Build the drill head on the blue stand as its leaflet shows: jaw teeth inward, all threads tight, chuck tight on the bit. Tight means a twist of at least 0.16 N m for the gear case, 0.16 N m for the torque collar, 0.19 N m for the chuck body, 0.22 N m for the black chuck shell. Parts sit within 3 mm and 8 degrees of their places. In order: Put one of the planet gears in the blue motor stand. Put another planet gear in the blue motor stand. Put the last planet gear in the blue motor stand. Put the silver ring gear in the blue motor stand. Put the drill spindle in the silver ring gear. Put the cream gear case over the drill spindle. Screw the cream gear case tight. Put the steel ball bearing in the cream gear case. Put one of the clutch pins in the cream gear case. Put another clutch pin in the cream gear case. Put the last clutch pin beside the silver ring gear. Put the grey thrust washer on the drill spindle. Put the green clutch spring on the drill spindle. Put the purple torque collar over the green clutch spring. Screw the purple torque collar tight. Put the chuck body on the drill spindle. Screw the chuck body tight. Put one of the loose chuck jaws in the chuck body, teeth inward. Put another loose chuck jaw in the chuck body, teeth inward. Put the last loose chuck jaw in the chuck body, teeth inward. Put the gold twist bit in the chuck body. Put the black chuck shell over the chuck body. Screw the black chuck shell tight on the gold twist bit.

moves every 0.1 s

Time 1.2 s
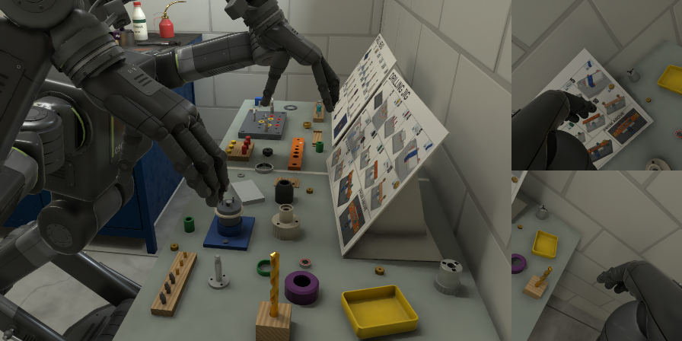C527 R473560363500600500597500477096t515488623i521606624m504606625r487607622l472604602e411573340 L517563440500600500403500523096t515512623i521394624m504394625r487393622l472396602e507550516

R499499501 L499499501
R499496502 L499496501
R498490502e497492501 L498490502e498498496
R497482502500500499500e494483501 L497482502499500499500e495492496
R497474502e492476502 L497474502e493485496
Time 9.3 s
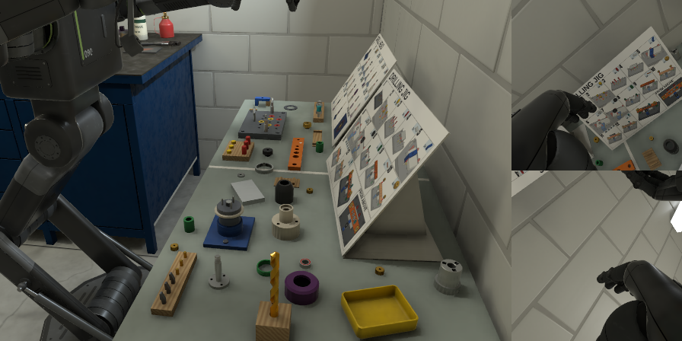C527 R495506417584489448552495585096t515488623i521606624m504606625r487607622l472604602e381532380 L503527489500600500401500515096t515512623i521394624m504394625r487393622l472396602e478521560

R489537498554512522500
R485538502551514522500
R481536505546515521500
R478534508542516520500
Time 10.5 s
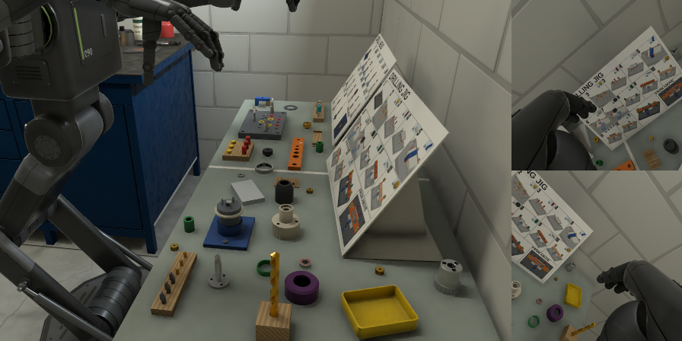C527 R468545425519597486597480490096t515488623i521606624m504606625r487607622l472604602e385532380 L503527489500600500401500515096t515512623i521394624m504394625r487393622l472396602e478521560

R479509507511514510500
R481507506509512509500
R484506505507510508500
R486505504505508507500
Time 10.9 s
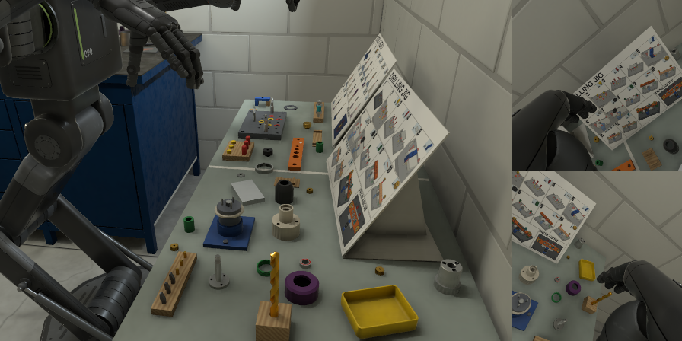C527 R460549427505600497596494472096t515488623i521606624m504606625r487607622l472604602e386532380 L503527489500600500401500515096t515512623i521394624m504394625r487393622l472396602e478521560

R490503503503507505500
R493501502502504503500
R496500501501502502500
R498499501
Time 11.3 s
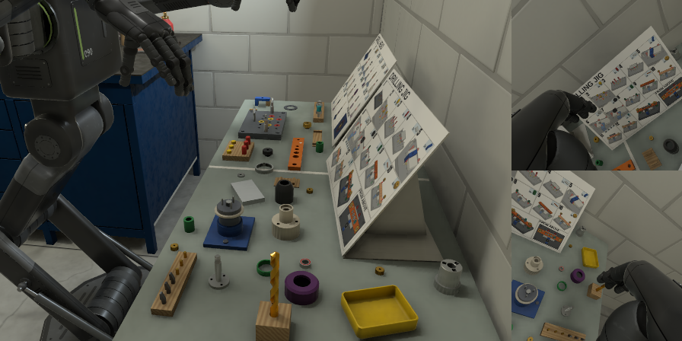C527 R457550428500600500594500465096t515488623i521606624m504606625r487607622l472604602e387532380 L503527489500600500401500515096t515512623i521394624m504394625r487393622l472396602e478521560

hold
hold
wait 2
R499498502
R499497503
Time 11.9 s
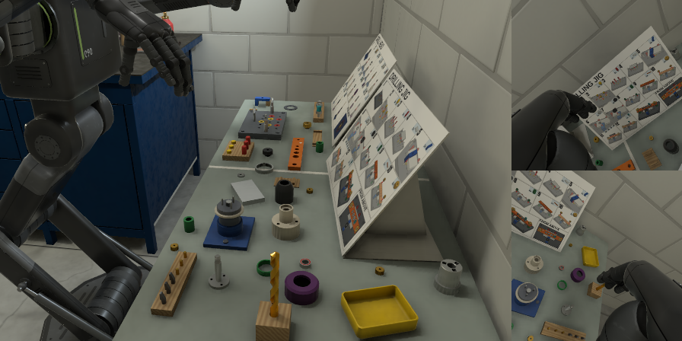C527 R457550428500600500594500465096t515488623i521606624m504606625r487607622l472604602e387532380 L503527489500600500401500515096t515512623i521394624m504394625r487393622l472396602e478521560

hold
hold
hold
R499517501 L499509513e503500517
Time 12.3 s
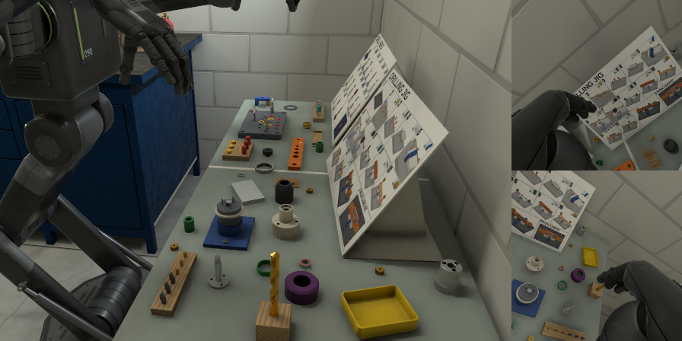C527 R457549428500600500594500465096t515488623i521606624m504606625r487607622l472604602e388532381 L503527489500600500401500515096t515512623i521394624m504394625r487393622l472396602e478521560

R499536501 L499519526
R499557501 L499530541e503499557
R501560501e481501500 L498535547e497492567
R500543501e484500500 L498539553e493490572
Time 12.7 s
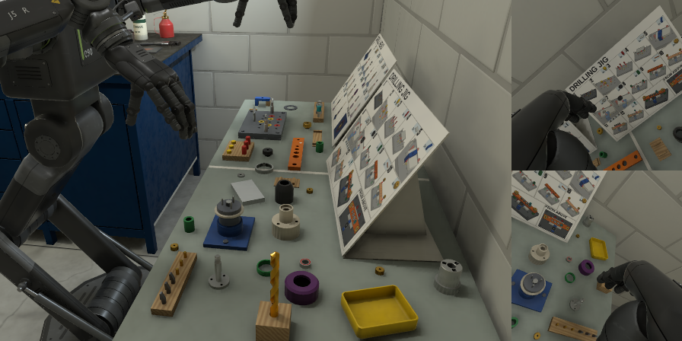C527 R457570428499600500594501465096t515488623i521606624m504606625r487607622l472604602e380534380 L503539504501600500401501515096t515512623i521394624m504394625r487393622l472396602e478521578

R500519501e491500500 L498539550e490505561
Re496500501 L498526534
hold
hold
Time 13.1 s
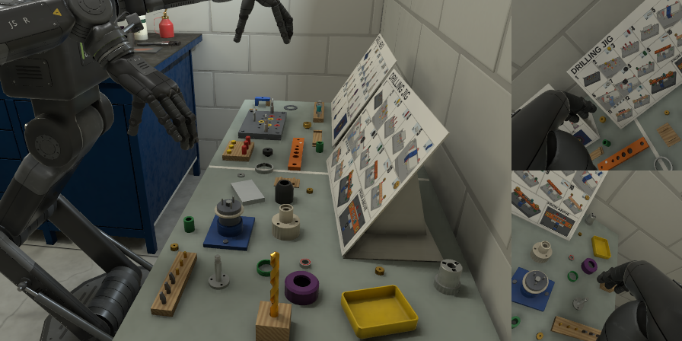C527 R457573428500600500594500465096t515488623i521606624m504606625r487607622l472604602e378534380 L502548515500600500401500515096t515512623i521394624m504394625r487393622l472396602e476523595

hold
hold
L500499502
hold
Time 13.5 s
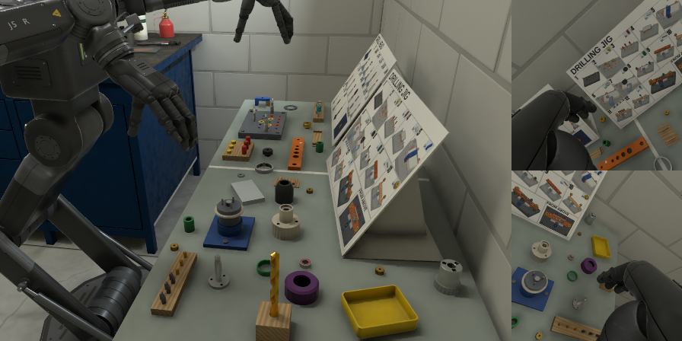C527 R457573428500600500594500465096t515488623i521606624m504606625r487607622l472604602e378534380 L502548515500600500401500515096t515512623i521394624m504394625r487393622l472396602e476523595

L500499504
R500499502
hold
L500499502
L500499502
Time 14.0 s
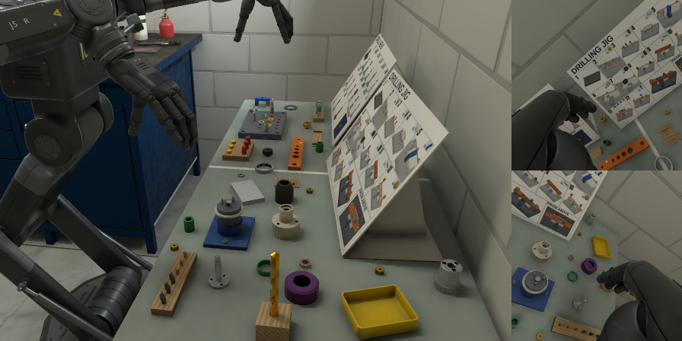C527 R457573428500600500594500465096t515488623i521606624m504606625r487607622l472604602e379534380 L502548515500600500401500515096t515512623i521394624m504394625r487393622l472396602e475523595

hold
R502502500 L499501504
R510514495 L499510515
R516530491 L499522529
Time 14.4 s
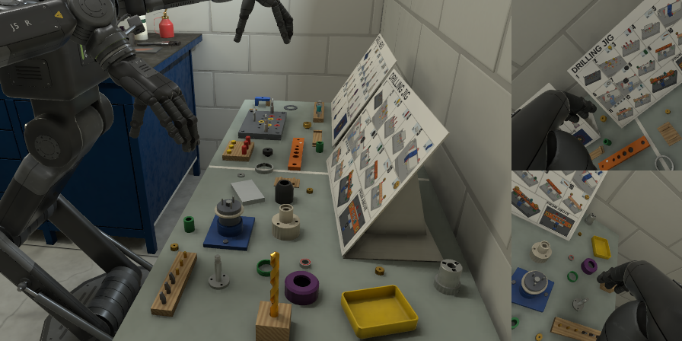C527 R458574427500600500594500465096t515488623i521606624m504606625r487607622l472604602e379534380 L502549517500600500401500515096t515512623i521394624m504394625r487393622l472396602e475524597

R513547494 L499534543
R502557500 L499541551
R488563508 L499544555
R480563512 L498544555e465522553
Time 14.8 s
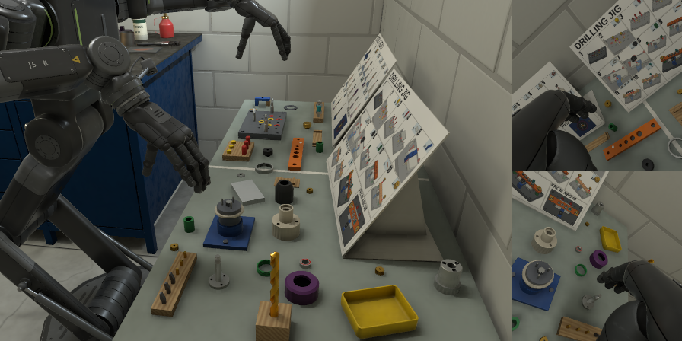C527 R461595426499600500594501465096t515488623i521606624m504606625r487607622l472604602e380538380 L502564535500600500401500515096t515512623i521394624m504394625r487393622l472396602e467534615

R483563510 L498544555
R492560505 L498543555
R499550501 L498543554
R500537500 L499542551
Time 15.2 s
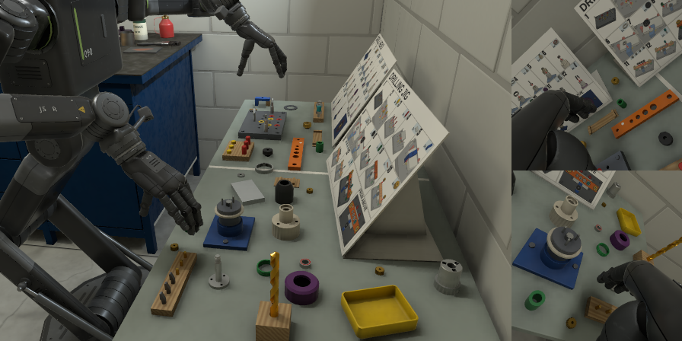C527 R456618429500600500594500465096t515488623i521606624m504606625r487607622l472604602e383545381 L502581556500600500401500515096t515512623i521394624m504394625r487393622l472396602e451541634

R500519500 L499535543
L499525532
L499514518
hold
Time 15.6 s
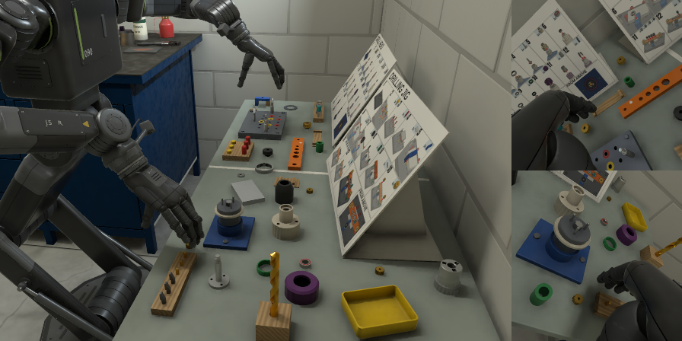C527 R456623429500600500594500465096t515488623i521606624m504606625r487607622l472604602e384547381 L501592569500600500401500515096t515512623i521394624m504394625r487393622l472396602e439542643

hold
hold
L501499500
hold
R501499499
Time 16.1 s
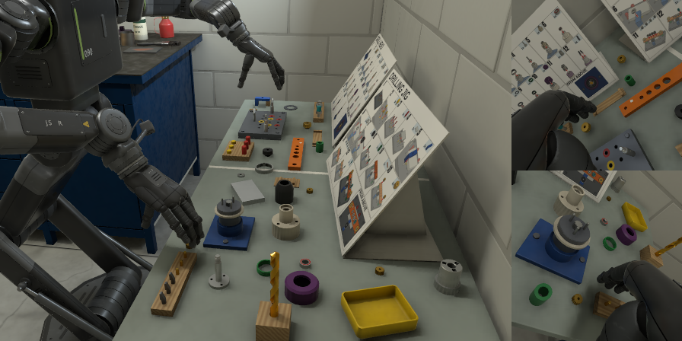C527 R456623429500600500594500465096t515488623i521606624m504606625r487607622l472604602e384547381 L501592569500600500401500515096t515512623i521394624m504394625r487393622l472396602e439542643

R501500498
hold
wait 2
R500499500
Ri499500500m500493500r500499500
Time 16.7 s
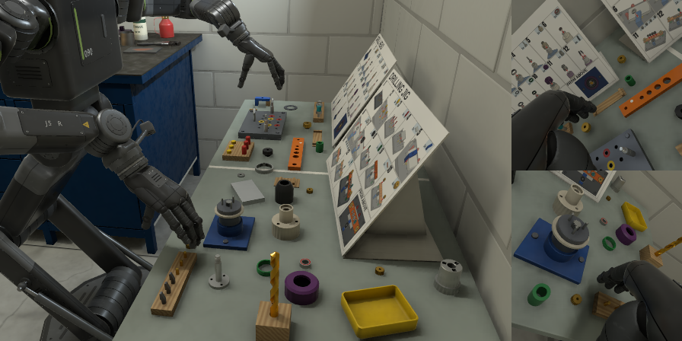C527 R456623428500600500594500465096t515488623i521606624m504606625r487607622l472604602e383547381 L501592569500600500401500515096t515512623i521394624m504394625r487393622l472396602e439542643

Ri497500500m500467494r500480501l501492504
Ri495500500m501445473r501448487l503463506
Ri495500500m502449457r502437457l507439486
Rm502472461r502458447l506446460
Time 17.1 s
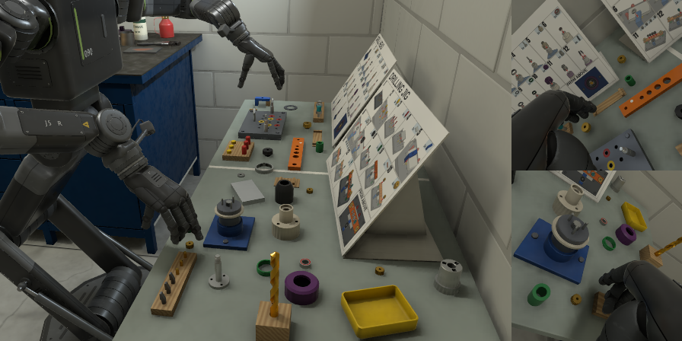C527 R456623428500600500594500465075t515488623i516605624m505552600r488554607l474565607e383547381 L501592569500600500401500515096t515512623i521394624m504394625r487393622l472396602e439542643

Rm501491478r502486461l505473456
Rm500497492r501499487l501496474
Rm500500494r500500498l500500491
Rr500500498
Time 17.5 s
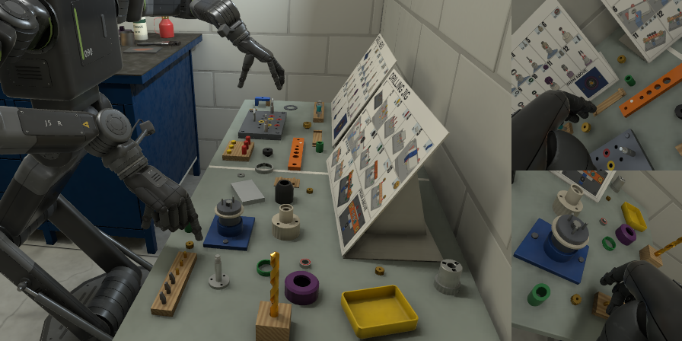C527 R456623428500600500594500465071t515488623i515605624m506543577r490540570l479539564e383547381 L501592569500600500401500515096t515512623i521394624m504394625r487393622l472396602e439542643

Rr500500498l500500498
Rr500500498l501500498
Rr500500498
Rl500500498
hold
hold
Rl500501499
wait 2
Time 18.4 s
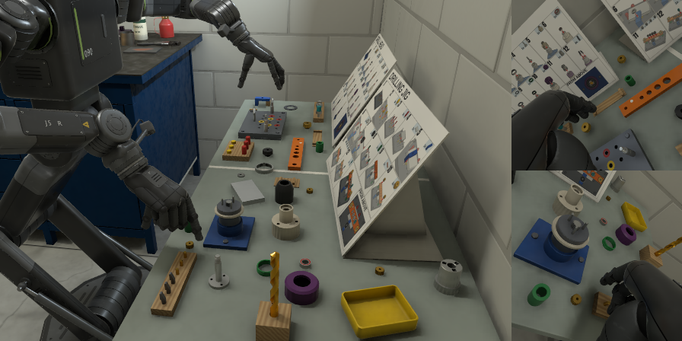C527 R456623428500600500594500465072t515488623i515605624m506544574r490540566l479539559e383547381 L501592569500600500401500515096t515512623i521394624m504394625r487393622l472396602e439542643

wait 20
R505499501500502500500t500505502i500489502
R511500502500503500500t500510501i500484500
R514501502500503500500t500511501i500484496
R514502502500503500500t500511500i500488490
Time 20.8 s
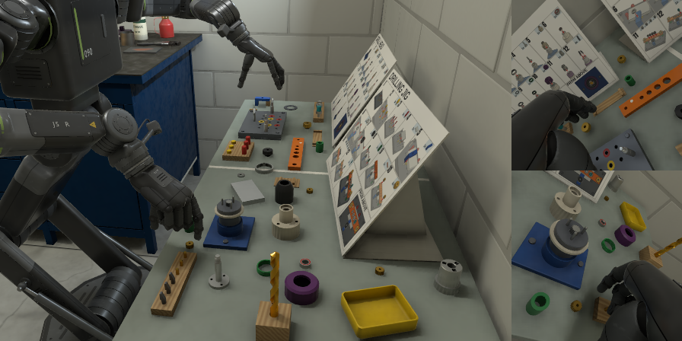C527 R460623429500600500593500463054t515497624i515589624m506544574r490540566l479539559e386549382 L501592569500600500401500515096t515512623i521394624m504394625r487393622l472396602e439542643

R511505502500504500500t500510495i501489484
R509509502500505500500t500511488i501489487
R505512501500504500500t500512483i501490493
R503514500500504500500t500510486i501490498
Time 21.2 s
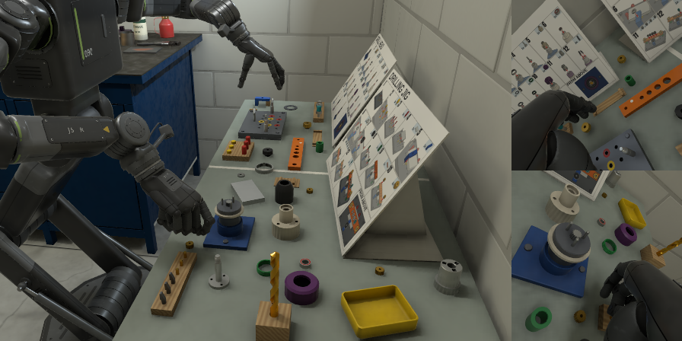C527 R463626429500600500590500457032t516512614i516575608m506544574r490540566l479539559e391553383 L501592569500600500401500515096t515512623i521394624m504394625r487393622l472396602e439542643

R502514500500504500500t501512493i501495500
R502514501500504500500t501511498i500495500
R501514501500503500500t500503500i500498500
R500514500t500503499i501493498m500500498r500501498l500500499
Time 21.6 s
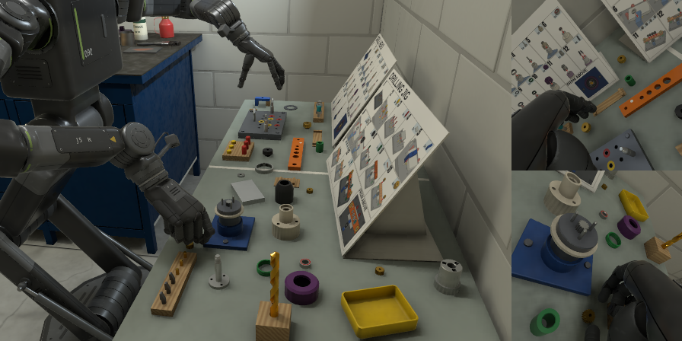C527 R464632429500600500588500453017t516524607i517568608m506544574r490540566l479539559e393557384 L501592569500600500401500515096t515512623i521394624m504394625r487393622l472396602e439542643

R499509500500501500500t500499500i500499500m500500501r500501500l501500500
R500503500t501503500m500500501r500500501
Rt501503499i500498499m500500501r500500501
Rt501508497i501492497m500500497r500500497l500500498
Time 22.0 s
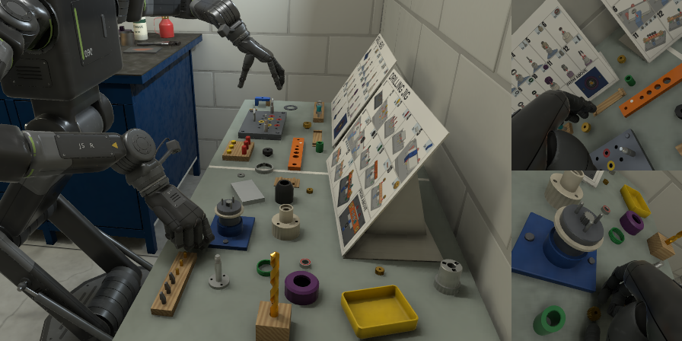C527 R464634429500600500588500452014t517525606i517566607m506544574r490540566l479539559e393558385 L501592569500600500401500515096t515512623i521394624m504394625r487393622l472396602e439542643

Rt500501500i500499500m501500500r499500500l499500500
R500500500i499504501m500500501r500500501l500500501
R500501499
R500502499
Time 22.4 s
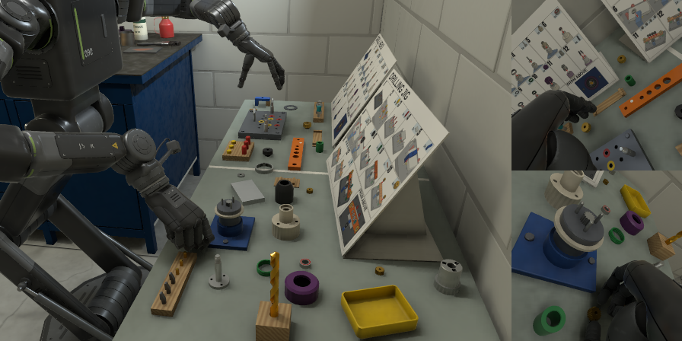C527 R464635429500600500588500452013t517527606i517566607m506544574r490540566l479539560e393558385 L501592569500600500401500515096t515512623i521394624m504394625r487393622l472396602e439542643

R500502500
R500502500
R500502500
R500502500
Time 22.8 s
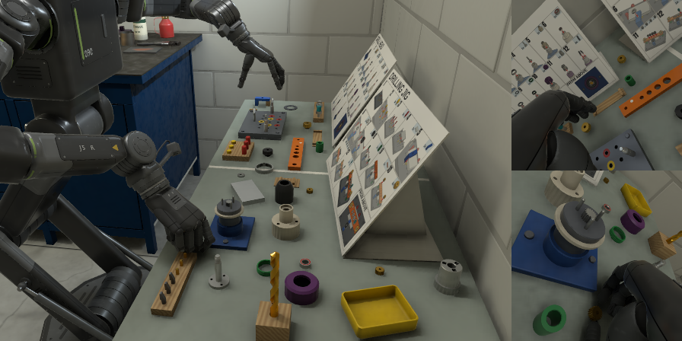C527 R464636429500600500588500452013t517527606i517567607m506544574r490540566l479539560e393558385 L501592569500600500401500515096t515512623i521394624m504394625r487393622l472396602e439542643

R500502501
hold
R500502500i500500501
R500503500
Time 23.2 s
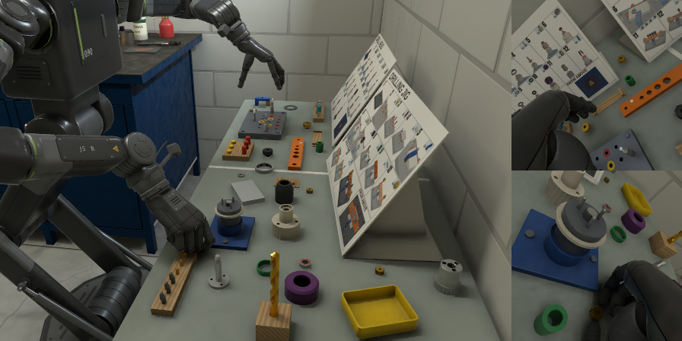C527 R464636429500600500588500452013t517527606i517567607m506544574r490540566l479539560e393559385 L501592569500600500401500515096t515512623i521394624m504394625r487393622l472396602e439542643

R500499500
hold
hold
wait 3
Rt501502500i500498501
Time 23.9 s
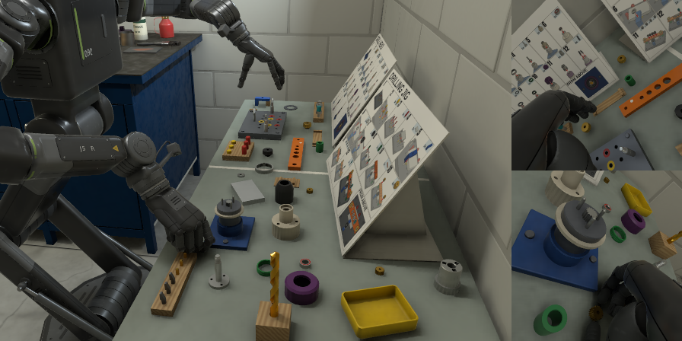C527 R464636429500600500588500452013t517527606i517567608m506544574r490540566l479539560e393559385 L501592569500600500401500515096t515512623i521394624m504394625r487393622l472396602e439542643

Rt500505500i500495500
hold
Rt500504500i501495500
Ri500495500
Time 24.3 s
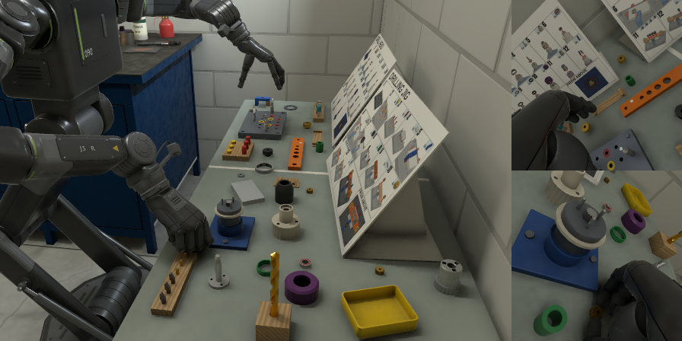C527 R464636429500600500588500452006t517532606i518562608m506543574r490540566l479539560e393559385 L501592569500600500401500515096t515512623i521394624m504394625r487393622l472396602e439542643

Ri500495500
Rt500502500i500495500
Rt500499500i500499500
Rt500501498i500498498m500500499r500500499l500500499
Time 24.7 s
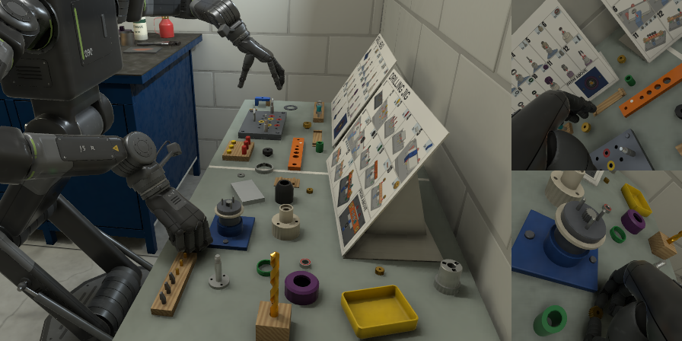C527 R464636429500600500588500452004t517532607i518559608m506543574r490540566l479539560e393559385 L501592569500600500401500515096t515512623i521394624m504394625r487393622l472396602e439542643

Rt501504497i501496497m500500497r500500497l500500497
Rt501506497i501495497
Ri501495498m500500497r500500497l501500497
Ri501494498m500500497r500500497l501501498
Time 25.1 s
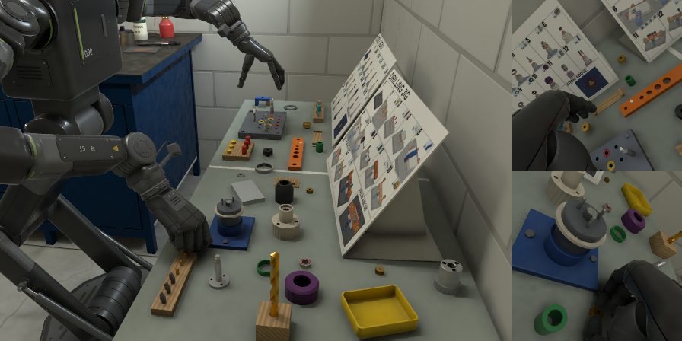C527 R464636429500600500588500452002t518533605i518559607m506544571r490540563l479539556e393559385 L501592569500600500401500515096t515512623i521394624m504394625r487393622l472396602e439542643

Rt500505498m500500497r500500497l501501498
R500500500m500500497r500500497l500500498
Rm500500497r500500497l500500498
hold
R500499500m500500497r500501497l500501498
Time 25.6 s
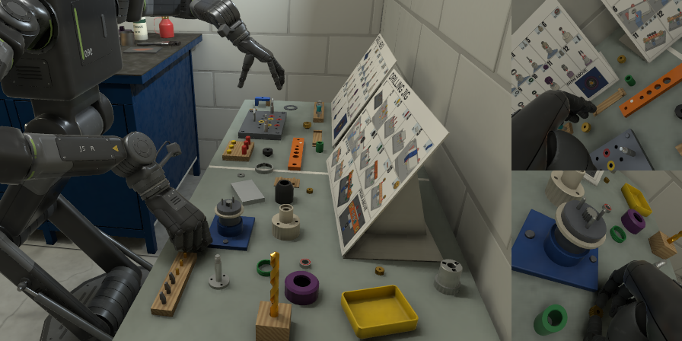C527 R464636429500600500588500452002t518534606i518558608m506544566r491540559l479540554e393559385 L501592569500600500401500515096t515512623i521394624m504394625r487393622l472396602e439542643

R500488500500501500500
R500473501
R505456504499503499500m500501498r499501499l500501499
R511448507498505499500
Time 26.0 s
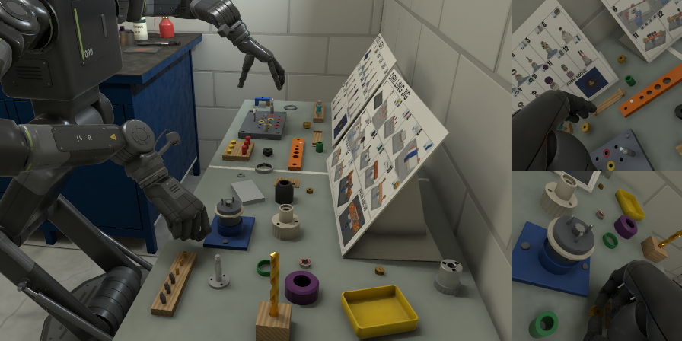C527 R464628429500600500587500451002t518534606i518558608m506544564r490541557l479541552e393556384 L501592569500600500401500515096t515512623i521394624m504394625r487393622l472396602e439542643

R522448515498507499500
R532453521498508500500r500501499l500500499
R540463527498508500500e556511521
R542471528498508500500
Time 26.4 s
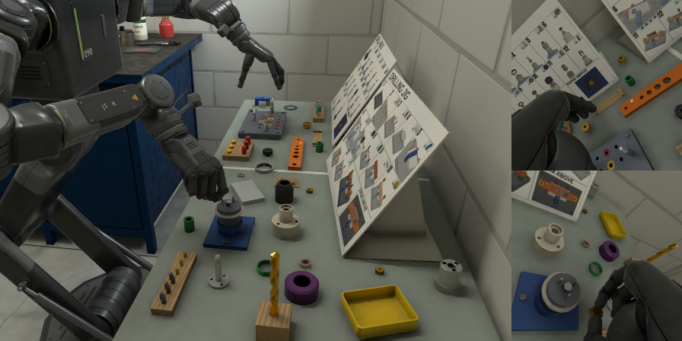C527 R475610436501600497582498442003t518534606i518558608m506545563r490542556l478542551e407558388 L501592569500600500401500515096t515512623i521394624m504394625r487393622l472396602e439542643

R535487524499506500500
R523502516499504500500
R511507507
R503504502
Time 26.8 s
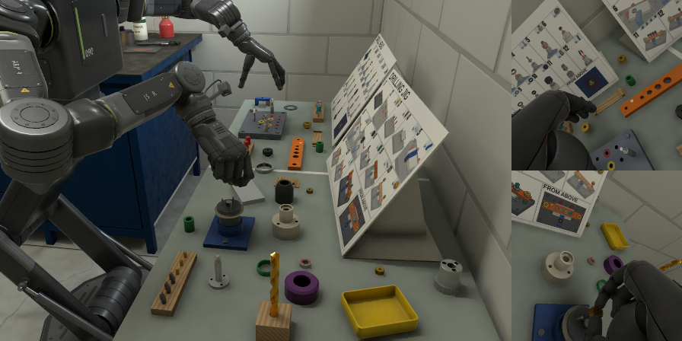C527 R486608443501600496578497438003t518534606i518558608m506545563r490542556l478542551e420562396 L502592569500600500401500515096t515512623i521394624m504394625r487393622l472396602e439542643

hold
hold
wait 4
R499499499
hold
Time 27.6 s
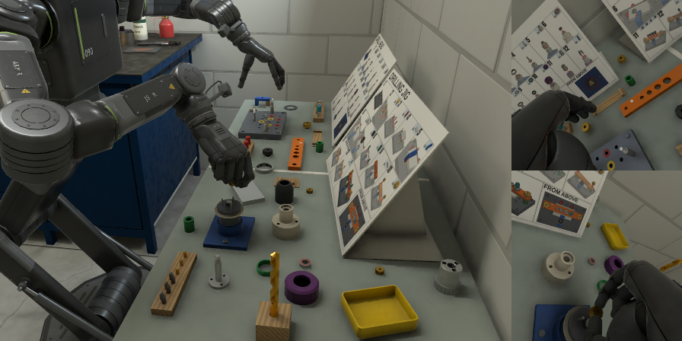C527 R486608443501600496578497438003t518534606i518558608m506545563r490542556l478542551e420562396 L501592569500600500401500515096t515512623i521394624m504394625r487393622l472396602e439542643

hold
hold
R499508500500500499500
R499515499499500498500
R499514499
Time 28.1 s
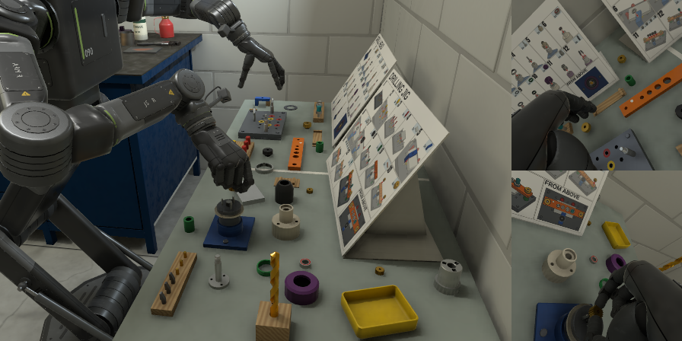C527 R486612443502600495578495438003t518534606i518558608m506545563r490542556l478542551e419563396 L501592569500600500401500515096t515512623i521394624m504394625r487393622l472396602e439542643

hold
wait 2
R499500500
R499503500499499500500
R500504500
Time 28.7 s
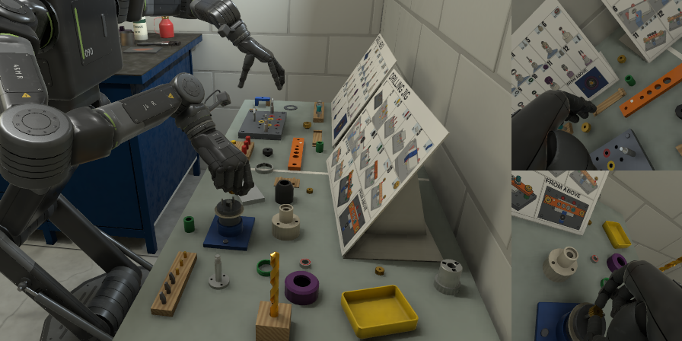C527 R486613443503600495578494438003t518534606i518558608m506545563r490542556l478542551e419564396 L501592569500600500401500515096t515512623i521394624m504394625r487393622l472396602e439542643

R500504500499499499500
R500502500499500499500
R499502500
R499502500
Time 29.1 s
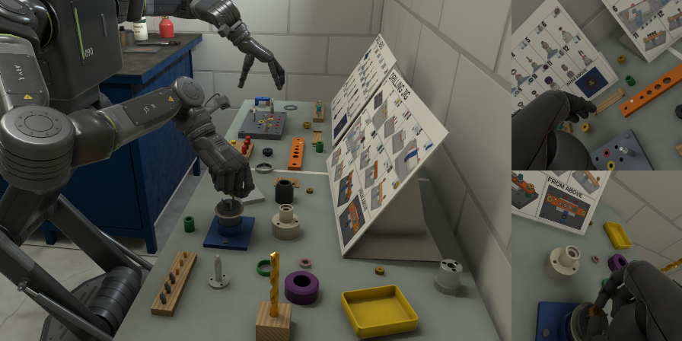C527 R486614443504600493579493438003t518534606i518558608m506545563r490542556l478542551e419565397 L501592569500600500401500515096t515512623i521394624m504394625r487393622l472396602e439542643

R499502500
R499502500t500504498i501493496r500501500
R500502500
R500503499
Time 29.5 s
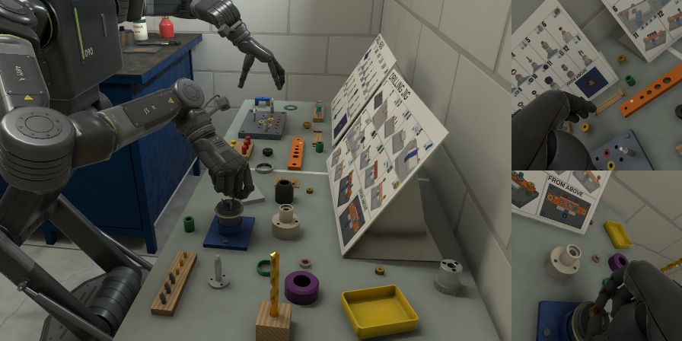C527 R486615443504600493578493438003t517534606i518558608m506545563r490543556l478542551e419565397 L501592569500600500401500515096t515512623i521394624m504394625r487393622l472396602e439542643

R499505500
R499506500
R499505500
R500497500
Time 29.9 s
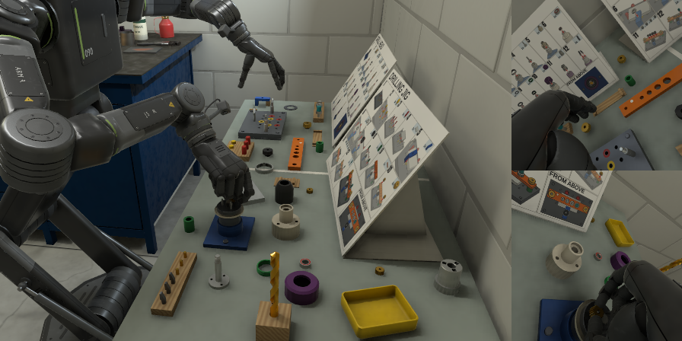C527 R486617443503600493578493438003t517534606i518559608m506545563r490543556l478542551e418566397 L502592569500600500401500515096t515512623i521394624m504394625r487393622l472396602e439542643

hold
hold
R499499500
hold
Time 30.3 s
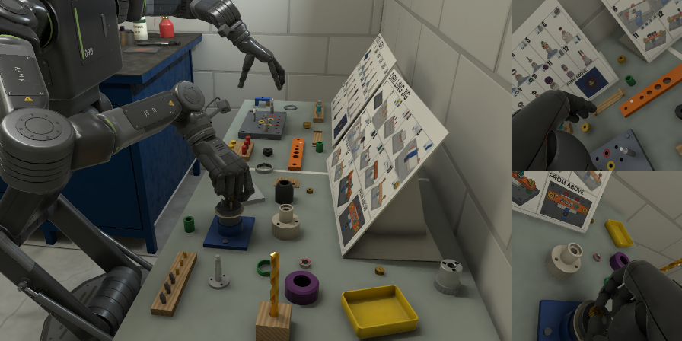C527 R486616443503600493578493438003t517534606i518558608m506545563r490543556l478542551e418565397 L501592569500600500401500515096t515512623i521394624m504394625r487393622l472396602e439542643

hold
Rt501502499i501495498
Rt500501500i500499500
Rt500499500i500501500
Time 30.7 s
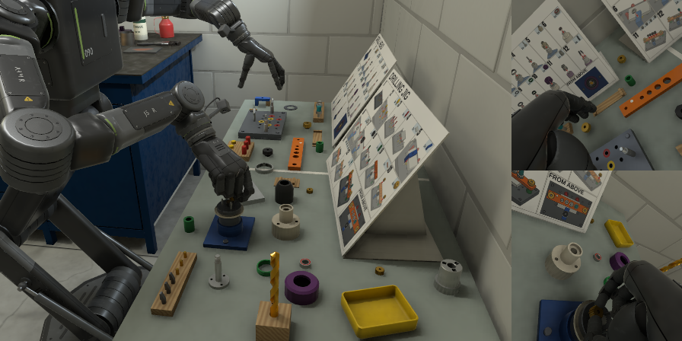C527 R486616443504600493578493438003t518534606i518559608m506545563r490543556l478542551e418565397 L501592569500600500401500515096t515512623i521394624m504394625r487393622l472396602e439542643

Rt500498500i500502500
Rt500497501
Rt500497501i500502499
Rt500496500i499505499m500499503r500499502l500499501
